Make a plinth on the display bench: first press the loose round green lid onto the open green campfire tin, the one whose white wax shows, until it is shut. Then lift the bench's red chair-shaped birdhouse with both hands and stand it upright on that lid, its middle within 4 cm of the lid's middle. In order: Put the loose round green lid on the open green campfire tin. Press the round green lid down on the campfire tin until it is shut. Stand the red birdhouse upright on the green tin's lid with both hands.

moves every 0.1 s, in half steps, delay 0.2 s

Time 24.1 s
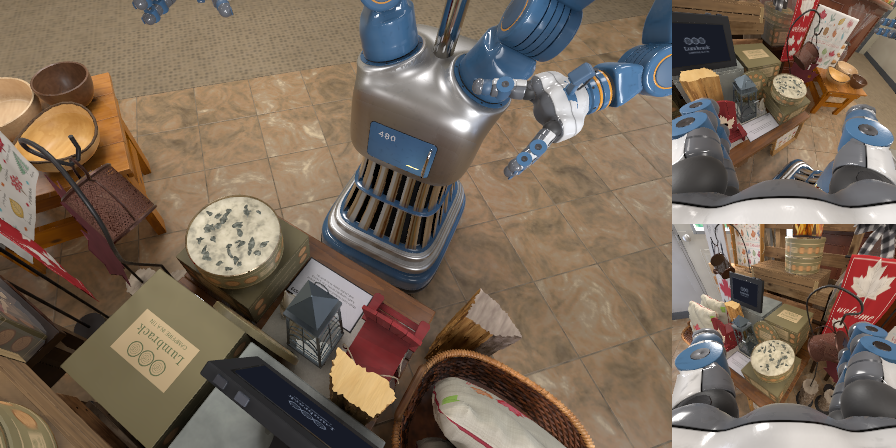C558 R436591420498520402400504503115t500428616i515570617m485570617e492527488 L567601361408533481470468590114t500572616i515429617m485429617e630524420

hold
R501502494501500502500t500505500i500494500m500494500
R502506485502498503500t500511500i500488500m500488500
R506514468507496507500t500511500
R511522449510494513500t500510499i500490499m500490499
R515528429513492518500t500510499i500490499m500490499
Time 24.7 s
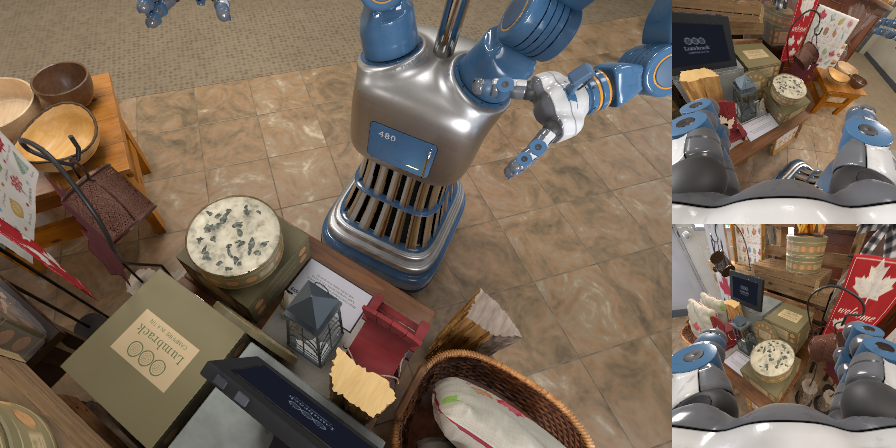C558 R437592416499523403400501501101t500437617i515561618m485561618e491527487 L567601361408533481470468590114t500572616i515429617m485429617e630524420

R517536414518490522500t500511500i500489500m500489500
R518540407519490523500t500511500i500488500m500488500
R519538406519490523500t500512500i500488500m500488500
R519538406519490523500t500511500i500488500m500488500
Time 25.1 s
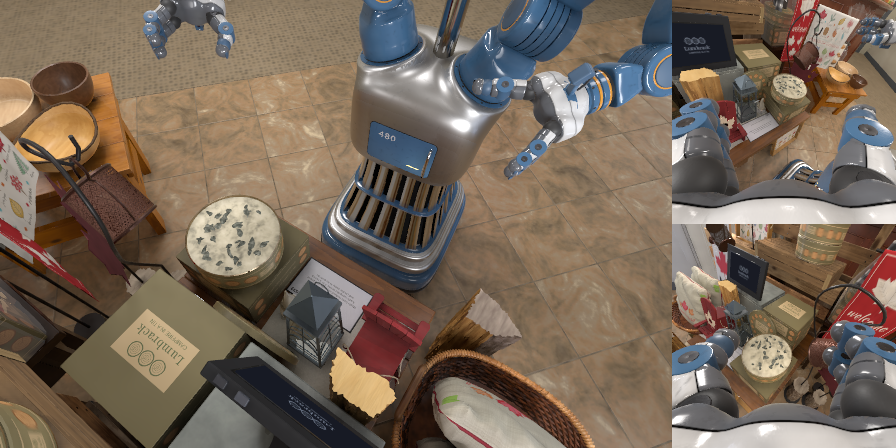C558 R441600398502534406401486493079t500448616i515550617m485550617e486529483 L567601361408533481470468590114t500572616i515429617m485429617e630524420

R519540406519490523500t500512500i500488500m500488500
R519540406521490522500t500512500i500488500m500488500
R519540406519490523500t500512500i500488500m500488500
R521540405519490523500t500503499i500497499m500497499
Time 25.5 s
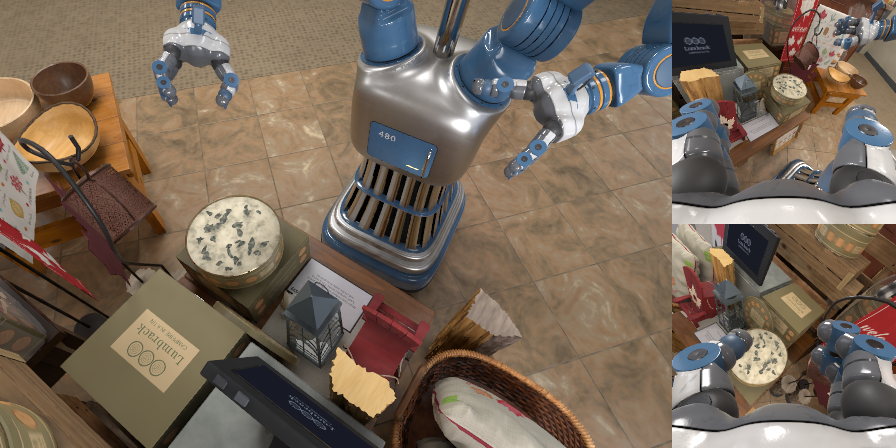C558 R445609378502548412406471482054t500461616i515537618m485537618e479533474 L567601361408533481470468590114t500572616i515429617m485429617e630524420

R519540406519490523500t500510497i500492498m500492498
R518538404520490525500t500503500i500498500m500498500
R518538404520490525500t500508498i500494499m500494499
R518540404519490523500t500500501i500499501m500499501
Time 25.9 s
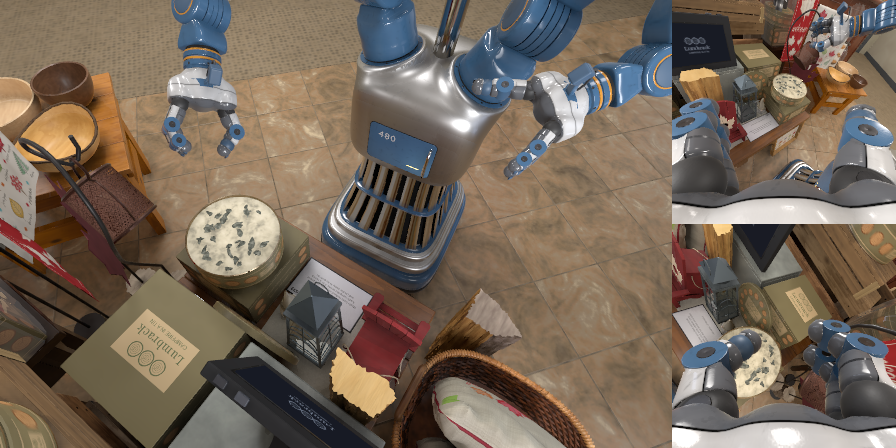C558 R449617357500560420414459469037t500470615i515530617m485530617e474539458 L567601361408533481470468590114t500572616i515429617m485429617e630524420

R518540404519490523500t500504499i500497499m500497499
R519540406519490523500t500509497i500492498m500492498
R519542408516492523500t500499501i500501501m500501501
R515546418515492521500i500502501m500502501
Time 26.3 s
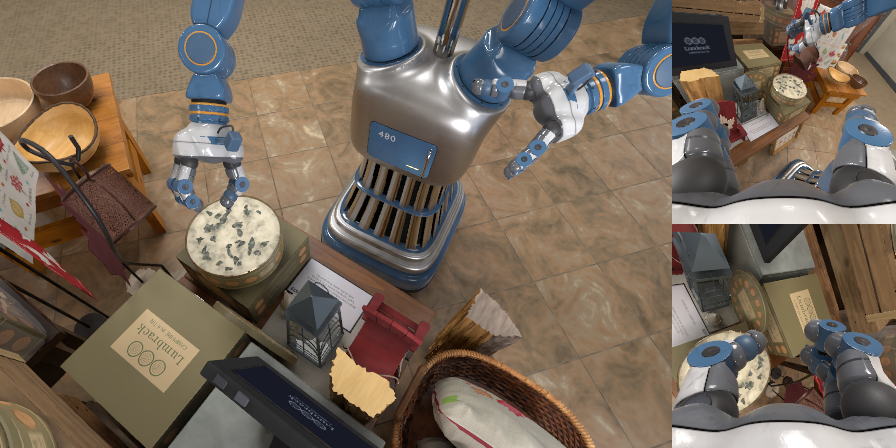C558 R454626336495570429425450456030t500473614i515527616m485527616e483545433 L567601361408533481470468590114t500572616i515429617m485429617e630524420

R513550426513494518500t500494502
R511552434512494516500
R509556443510496513500
R508558448509496511500
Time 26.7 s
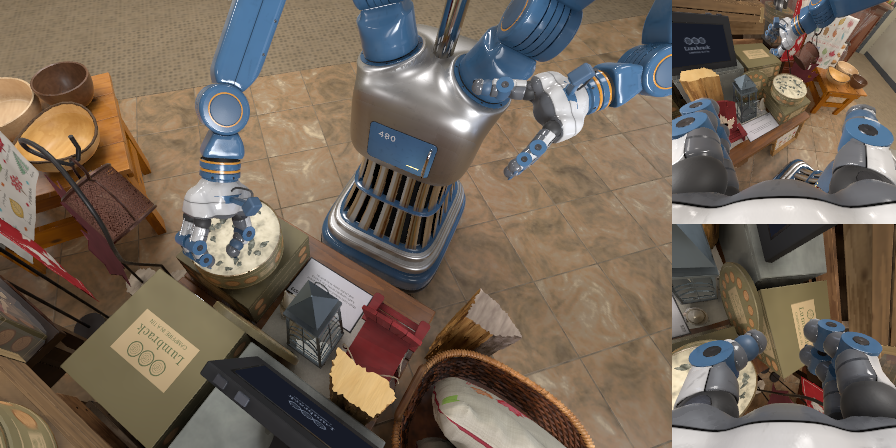C558 R457637319489576436435446446034t500471616i515528617m485528617e495557413 L567601361408533481470468590114t500572616i515429617m485429617e630524420

R507558454506496510500
R507556458505496509500
R505554462504498507500
R503544467504498507500
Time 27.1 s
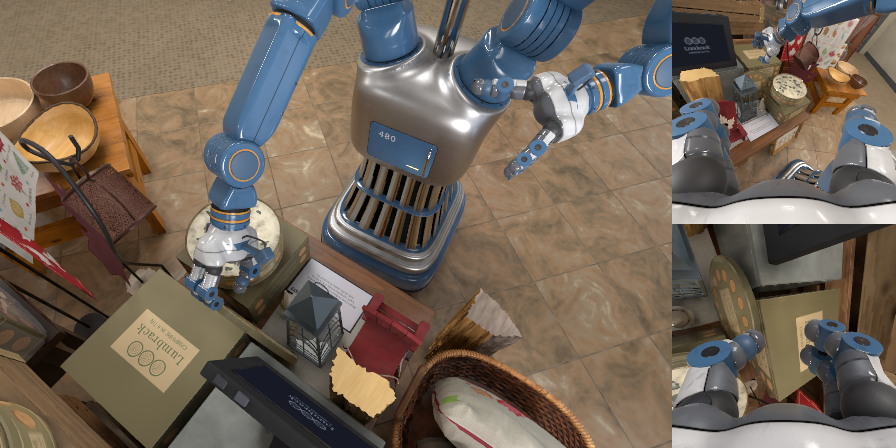C558 R459650309485579440441445441036t500470616i515528617m485528617e500572402 L567601361408533481470468590114t500572616i515429617m485429617e630524420

R502530477
R503514489501500502500
R501504497
hold
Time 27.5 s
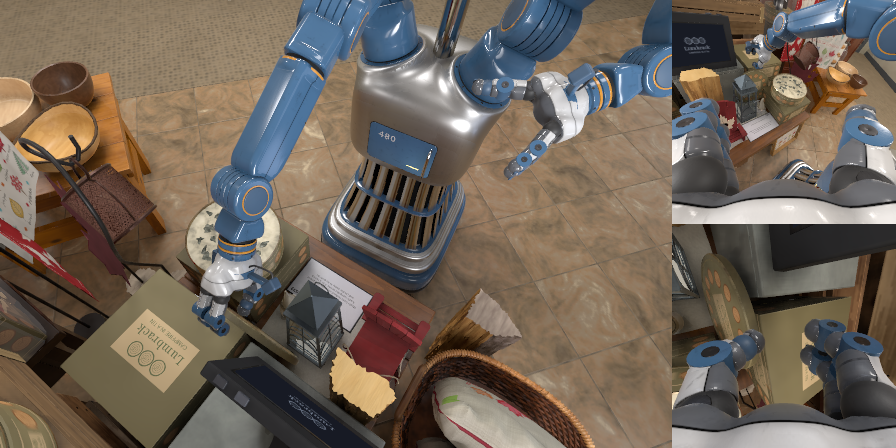C558 R459657303483580442443444439036t500470616i515528617m485528617e502583398 L567601361408533481470468590114t500572616i515429617m485429617e630524420

hold
R493514497
R489530493
R490534492
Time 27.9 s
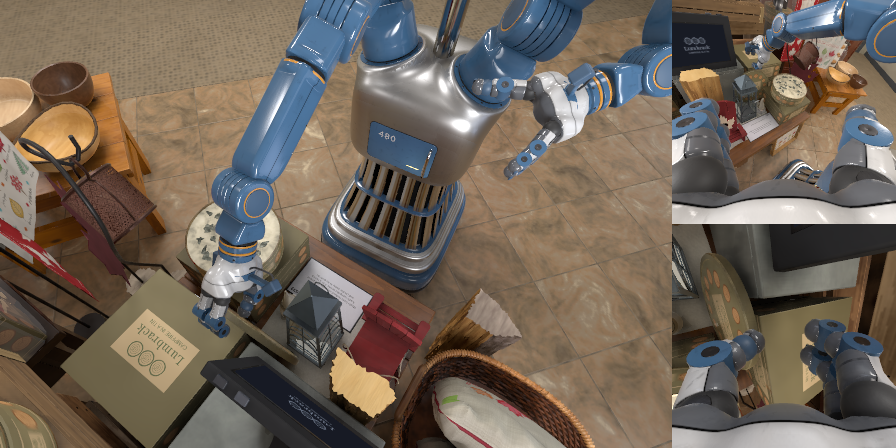C558 R459658303483580442443444439036t500470616i515528617m485528617e502585397 L567601361408533481470468590114t500572616i515429617m485429617e630524420

R497528495
R499520498
R500512500
R502508503
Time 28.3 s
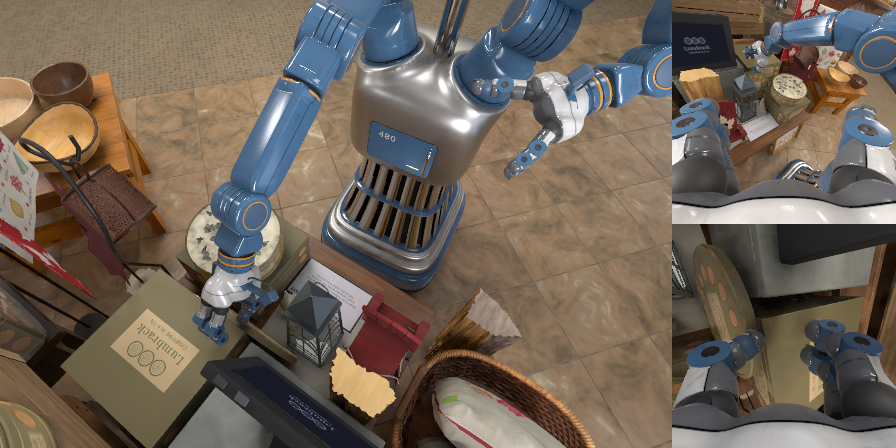C558 R458665302483580442443444439036t500470616i515528617m485528617e500592397 L567601361408533481470468590114t500572616i515429617m485429617e630524420

R504506507
R508504514t500498501
R515502521t500497501
R519502526t500496502
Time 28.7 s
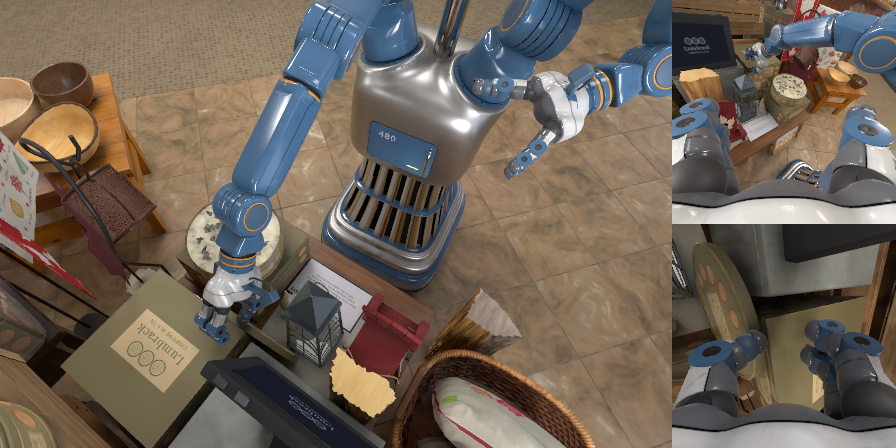C558 R458665303483580442443444439033t500473615i515528617m485528617e500590397 L567601361408533481470468590114t500572616i515429617m485429617e630524419

R519504526
R517504524t500495502
R515504521
R508502514t500494502
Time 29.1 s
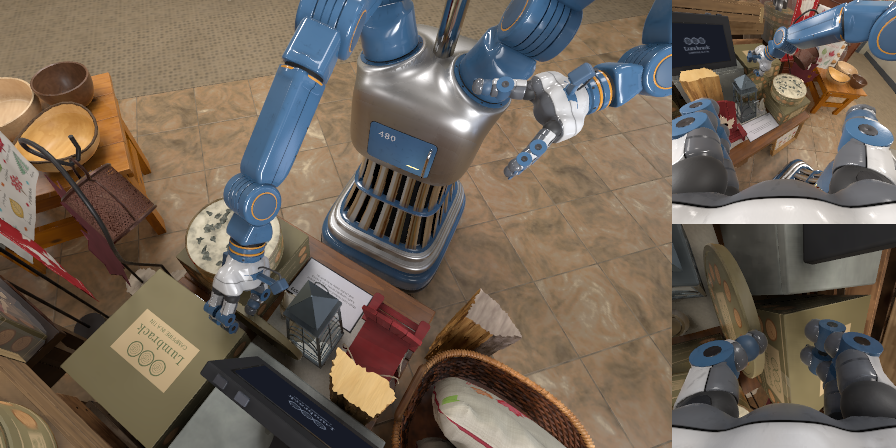C558 R462665308483580442443444440033t500473615i515528617m485528617e501581399 L567601361408533481470468590114t500572616i515429617m485429617e630524419

R504500507t500493502
R501494502503500498500
R501490502509498495500t500494501e513504494
R504492510514496492500e511504495
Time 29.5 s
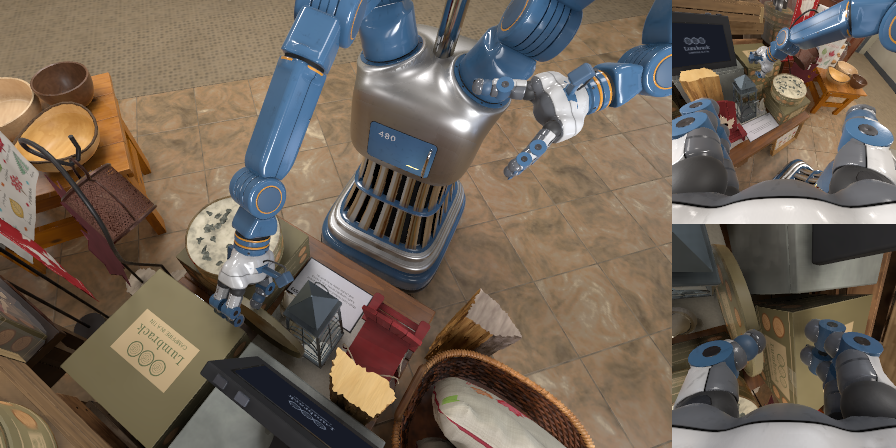C558 R463664310484580443443445439037t500469616i515528617m485528617e501578399 L567601361408533481470468590114t500572616i515429617m485429617e630524419

R507496519518494487500t500500499e502506496
R502508522521494485500t500503499e492520498
R498522523524494485500t500504499
R492536517524494485500
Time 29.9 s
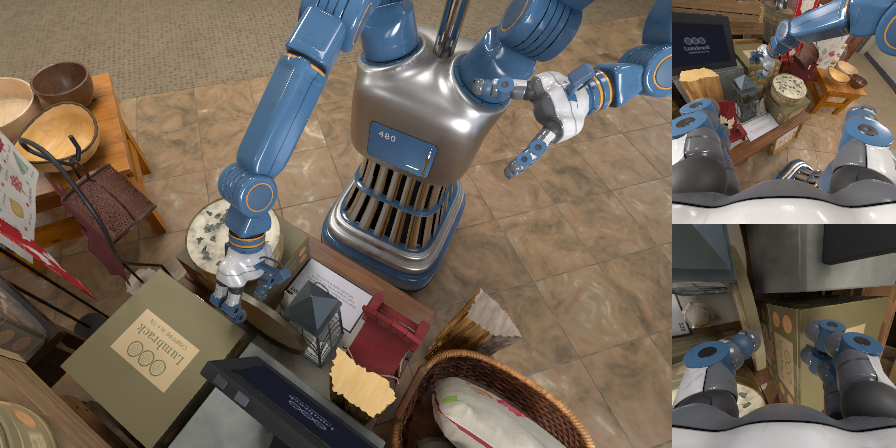C558 R464664313493588453441458431039t500467616i515528617m485528617e502581398 L567601361408533481470468590114t500572616i515429617m485429617e630524420

R487542510521494485500
R493546507518494487500
R499540506511496491500
R502522503507498496500
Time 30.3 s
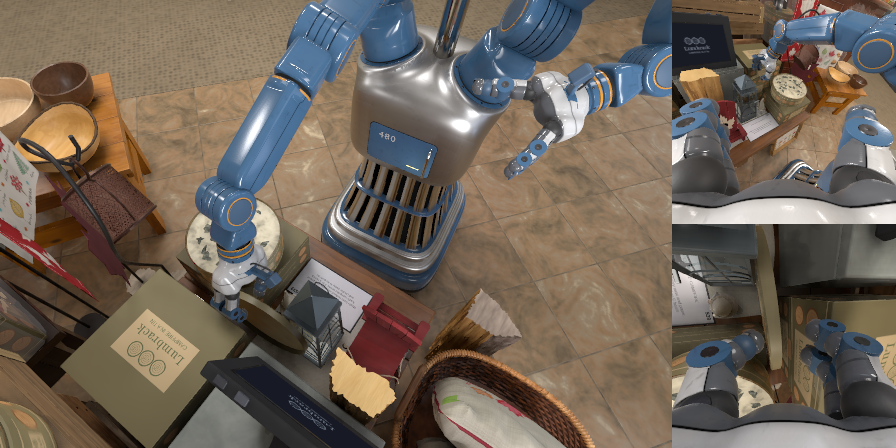C558 R462672316505595468441477422036t500469616i515528617m485528617e495598398 L567601361408533481470468590114t500572616i515429617m485429617e631525420

R501506502502500499500
hold
hold
Rt500503500i500497500m500498500
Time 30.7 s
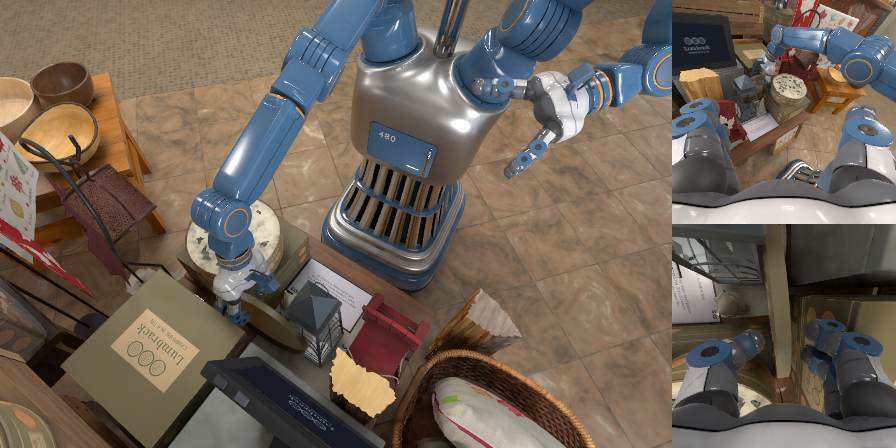C558 R462676316507595471441480422036t500470616i515528617m485528617e494604398 L567601361408533481470468590114t500572616i515429617m485429617e631525420

Rt500505500i500495500m500495500
Rt500505500
Rt500505500i500495500m500495500
Rt500505500i500495500m500495500
Rt500505500i500495500m500495500
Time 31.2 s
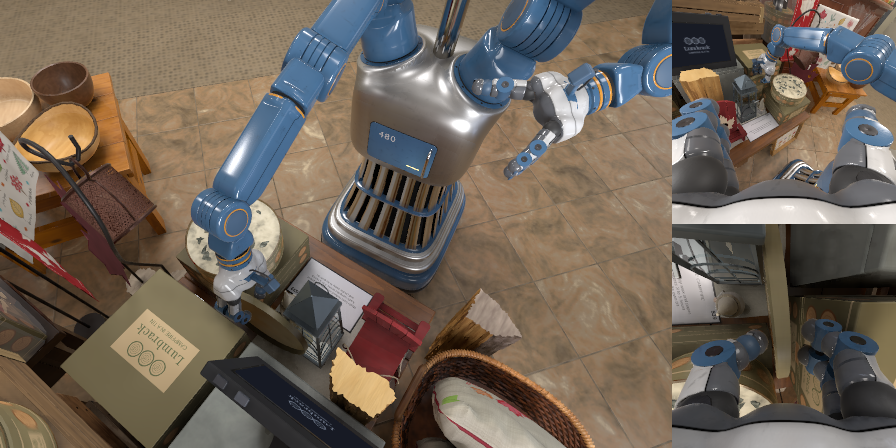C558 R462676316507595470441480422027t500474616i515524617m485524617e494604398 L567601361408533481470468590114t500572616i515429617m485429617e630525420

Rt500505500i500495500m500495500
Rt500505500i500495500m500495500
Rt500505500i500494500m500495500
Rt500505500i500494500m500494500
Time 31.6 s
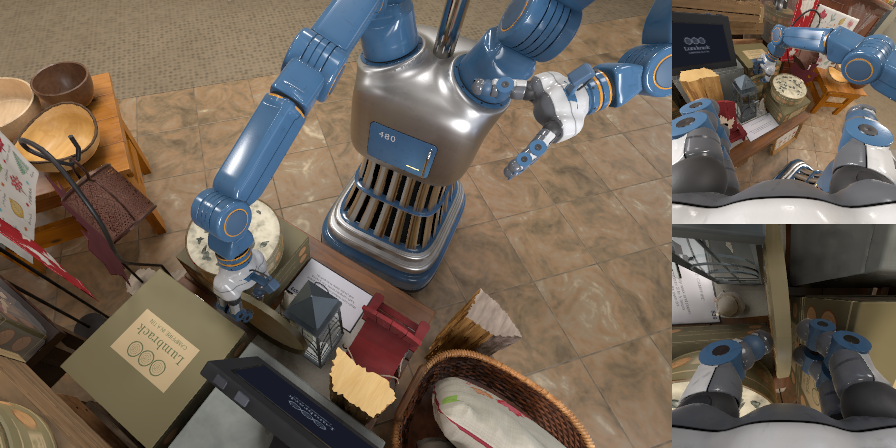C558 R462676316507595470441480422017t500479616i515519618m485519618e494604398 L567601361408533481470468590114t500572616i515429617m485429617e630525420

Rt500505500i500493501m500494501
Rt500505500i500493502m500493502
Rt500506500i500492501m500492501
Rt500501500m500494500
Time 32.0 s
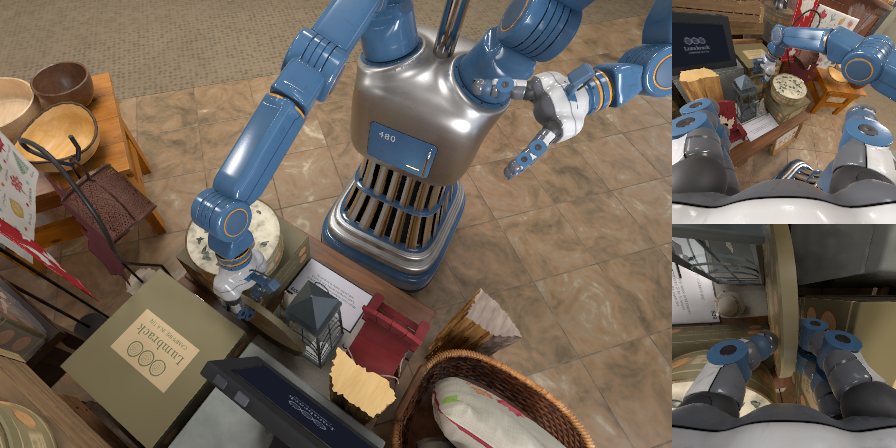C558 R462676316507595470441480422007t500484616i515514620m485515619e494604398 L567601361408533481470468590114t500572616i515429617m485429617e630525420

Rt500508495i500491494m500491494
Rt500515489i500485489m500486489
Rt500521484i500482486m500483487
R499496498i500488490m500488491
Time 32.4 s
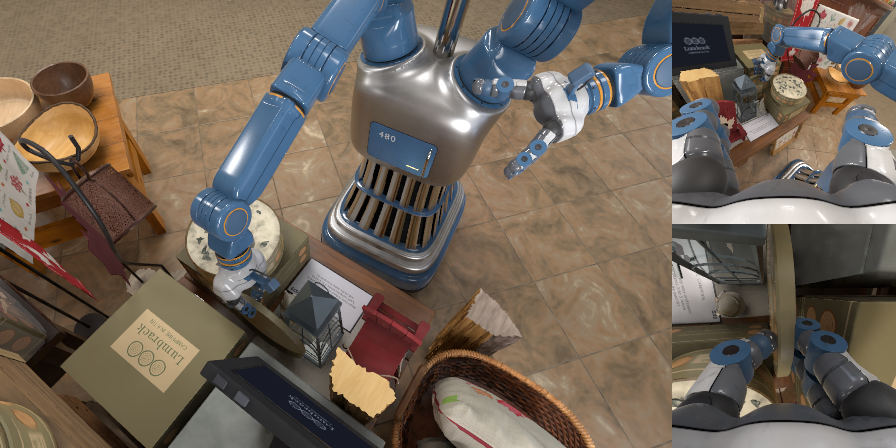C558 R462676316507595471441480422001t500485616i515509619m485509618e494604398 L567601361408533481470468590114t500572616i515429617m485429617e630525420

R500486500500500500500t500517487i500490494m500490494
R500476500503500498500m500490495
R500460500505498497500t500516488
R499448506507498496500e483518511
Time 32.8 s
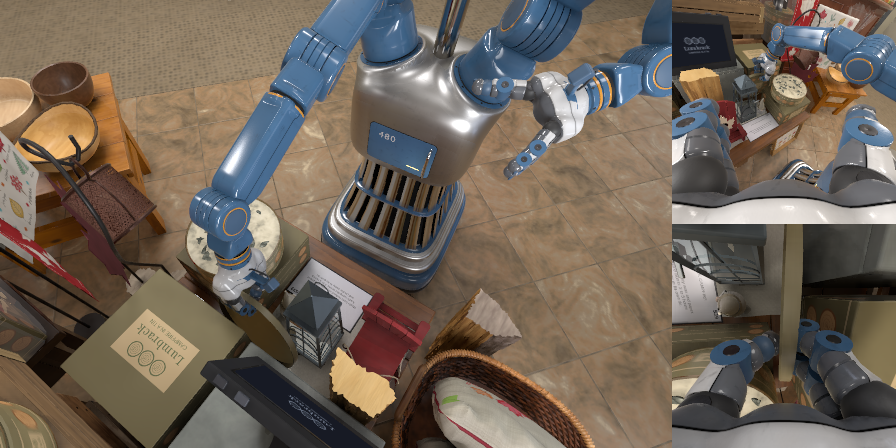C558 R462673316508596472441482421000t500487615i515507617m485507617e493604399 L567601361408533481470468590114t500572616i515429617m485429617e630525420

R499444506e486504504
R499448506503498498500e487498506
R497450507e500470500
R495446508502500496500e492474503
